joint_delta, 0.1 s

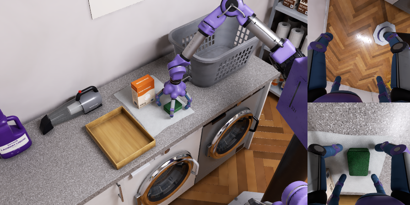R joints -42 139 101 -62 42 113, 537 -472 33, 5 0 -100, 36 93 2, 134, tips 0 -77 179, 77 0 179, 0 77 179, -77 0 179. L joints -4 134 119 -73 78 -90, 444 406 257, 0 0 -100, 0 -100 0, 195, tips 0 110 179, 110 0 179, 0 -110 179, -110 0 179. Camera 886 667 1266, -14 -69 -71, -97 23 -3

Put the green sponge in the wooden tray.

R488503498504485505501t500500500i500500500m500500500r500500500 L500499500499501500500
